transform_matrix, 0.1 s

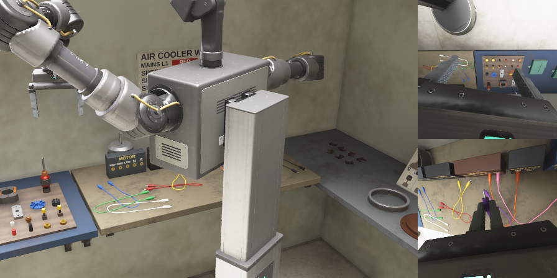R 377 -568 216, 40 18 -90, -25 -92 -29, 11. L 358 302 506, 0 0 -100, 64 77 0, 110. Base. Camera -736 1063 969, 55 -74 -39, -80 -60 2
right matrix: 0.884 -0.246 0.399 0.377 -0.338 -0.924 0.180 -0.568 0.324 -0.293 -0.899 0.216; gripper: 0.011
left matrix: -0.766 0.643 0.001 0.358 0.643 0.766 0.001 0.302 -0.001 0.001 -1.000 0.506; gripper: 0.110
base: 0.000 0.000 0.000

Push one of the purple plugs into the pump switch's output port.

right matrix: 0.851 -0.346 0.396 0.364 -0.380 -0.925 0.009 -0.603 0.363 -0.158 -0.918 0.149; gripper: 0.007
left matrix: -0.766 0.643 0.001 0.359 0.643 0.766 0.001 0.302 0.000 0.002 -1.000 0.506
